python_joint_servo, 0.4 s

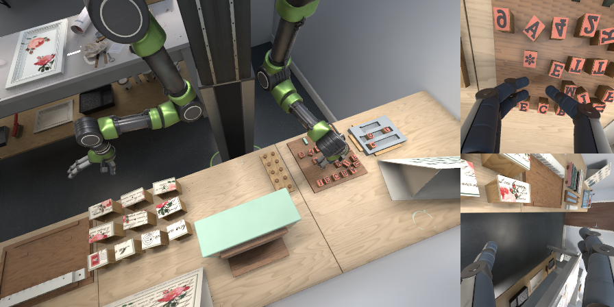R joints 70 -15 125 0 -100 0, 218 -595 1082, 26 -72 -65, 22 -61 76, 126, tips 0 -75 146, 12 74 147, -12 74 147. L joints 23 -21 107 -39 -81 -95, 289 381 921, 1 -2 -100, -23 97 -2, 26, tips 0 22 145, 12 -21 147, -12 -21 146. Torso joints 828. Base. Camera 611 -22 1799, -46 -2 -89, 15 98 -10
right.servo_j([1.221, -0.262, 2.185, 0.002, -1.752, 0.002])
right.gripper.move(0.126)
right.move_thumb(0.000, -0.075, 0.146)
right.move_index(0.012, 0.074, 0.147)
right.move_middle(-0.012, 0.074, 0.147)
left.servo_j([0.405, -0.358, 1.862, -0.676, -1.408, -1.662])
left.gripper.move(0.026)
left.move_thumb(0.000, 0.022, 0.145)
left.move_index(0.012, -0.021, 0.147)
left.move_middle(-0.012, -0.021, 0.146)
torso.move(0.828)
base.move(0.000, 0.000, 0.000)

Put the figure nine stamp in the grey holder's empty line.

left.servo_j([0.168, -0.574, 1.984, -0.662, -1.483, -1.413])
left.move_middle(-0.012, -0.020, 0.146)
